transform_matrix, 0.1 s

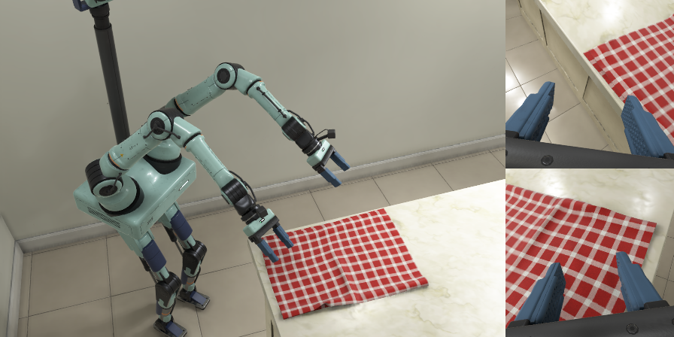R 619 -137 1001, 79 -16 -60, -21 -98 -1, 59. L 651 231 1019, 77 5 -64, 6 -100 0, 76. Camera 1092 -1016 2235, -40 63 -67, 86 50 -4
right matrix: 0.580 -0.213 0.786 0.619 -0.138 -0.977 -0.163 -0.137 0.803 -0.014 -0.596 1.001; gripper: 0.059
left matrix: 0.634 0.064 0.771 0.651 0.041 -0.998 0.049 0.231 0.772 0.000 -0.635 1.019; gripper: 0.076

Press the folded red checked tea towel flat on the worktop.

right matrix: 0.651 -0.257 0.715 0.553 -0.177 -0.966 -0.186 -0.123 0.739 -0.005 -0.674 1.014; gripper: 0.064
left matrix: 0.664 0.056 0.745 0.628 0.039 -0.998 0.040 0.234 0.746 0.002 -0.665 1.029
